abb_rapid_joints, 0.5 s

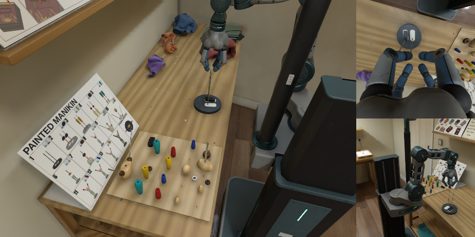R joints -31 -55 0 109 -4 69 -59, 214 413 248, -2 4 -100, -85 53 4, 28, tips 0 -24 157, 23 0 158, 0 23 157, -24 0 157. Torso joints 594. Base. Camera -670 307 758, 70 20 -68, 28 -96 0
MoveAbsJ [-31.3,-54.5,-0.3,109.2,-3.8,69.0,-58.7], vmax, fine, tool0;
g_MoveTo 27.7;
Set_thumb [0.0,-23.5,157.5];
Set_index [23.1,0.0,157.5];
Set_middle [0.0,23.1,157.4];
Set_ring [-23.5,0.0,157.2];
Set_torso [593.5];
Set_base [0.0,0.0,0.0];

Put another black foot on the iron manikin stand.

MoveAbsJ [-38.5,-54.3,2.8,106.1,-1.6,69.0,-44.4], vmax, fine, tool0;
g_MoveTo 35.7;
Set_thumb [0.0,-28.1,157.5];
Set_index [27.4,0.0,157.5];
Set_middle [0.0,27.4,157.4];
Set_ring [-28.1,0.0,157.3];
